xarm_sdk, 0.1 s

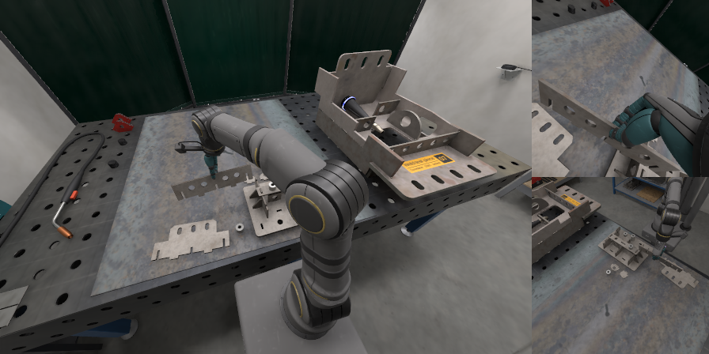R 457 179 205, -31 14 -94, 94 -7 -32, 1, tips 12 32 104, 16 44 105, 4 46 105. Base. Camera 16 135 628, 65 -21 -73, -30 -95 0
arm.set_servo_cartesian([457.3, 178.9, 205.2, -161.0, -6.4, 83.7])
arm.set_gripper_position(8)
arm.move_thumb(11.8, 31.8, 104.3)
arm.move_index(16.3, 44.2, 105.3)
arm.move_middle(4.5, 46.1, 104.8)
base.move(0.0, 0.0, 0.0)

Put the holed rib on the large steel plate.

arm.set_servo_cartesian([471.5, 221.5, 166.0, -156.9, -6.6, 82.2])
arm.set_gripper_position(0)
arm.move_thumb(17.0, 54.0, 93.7)
arm.move_index(16.3, 30.2, 98.3)
arm.move_middle(4.3, 37.1, 100.1)
